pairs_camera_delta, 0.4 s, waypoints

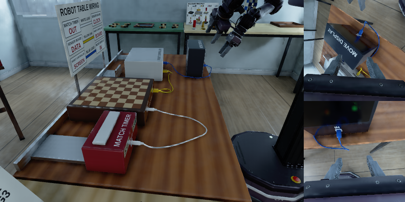R 419 -286 1167, -49 72 50, 14 -50 86, 60. L 294 -326 972, -16 42 89, 24 89 -38, 60. Base. Camera 1216, -1 -87 -50

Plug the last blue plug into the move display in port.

done
